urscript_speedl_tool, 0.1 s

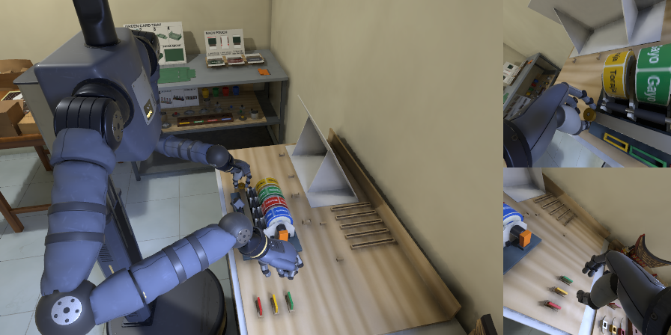R 63 704 472, 0 100 0, 98 0 18, 36, tips 15 21 124, 23 72 125, 6 73 125, -10 40 66, -22 39 60. L -43 812 921, 0 100 0, -57 0 -82, 4, tips 0 -33 124, 29 -59 125, 7 -45 69, -10 -42 62, -21 -41 56. Base. Camera 891, 0 62 79, 100 1 0

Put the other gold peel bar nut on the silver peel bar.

speedl(in_tool([0.000, 0.000, 0.000, 0.00, 0.00, 0.00]), a=5) # right
rq_move(159) # right
set_thumb([0.000, 0.000, 0.000]) # right
set_index([0.000, 0.000, 0.000]) # right
set_middle([0.000, 0.000, 0.000]) # right
set_ring([0.000, 0.000, 0.000]) # right
set_little([0.000, 0.000, 0.000]) # right
speedl(in_tool([0.000, 0.000, 0.000, 0.00, 0.00, 0.00]), a=5) # left
rq_move(232) # left
set_thumb([0.019, 0.027, -0.002]) # left
set_index([-0.026, -0.022, 0.000]) # left
set_middle([0.000, 0.000, 0.000]) # left
set_ring([0.000, 0.000, 0.000]) # left
set_little([0.000, 0.000, 0.000]) # left
set_base([0.000, 0.000, 0.00])
